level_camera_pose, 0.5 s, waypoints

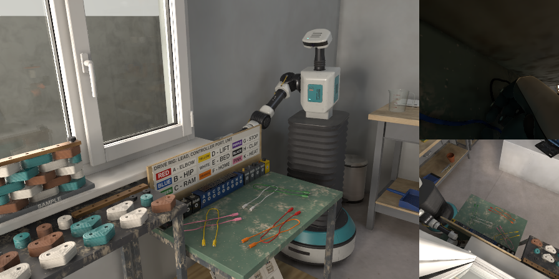R -28 784 1701, -47 88 -8, 16 0 -99, 3, tips 17 31 106, 19 54 107, 7 44 75, -10 40 66, -22 39 60. Base. Camera 783, -1 30 95, 100 4 0
R493696675453588492516500401003t500500500i500500500m500500500r500500500l500500500 B500500500

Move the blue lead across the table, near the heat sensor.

R493697676453588492516500401000t503527485i504480485m500500495r500500496l501501496
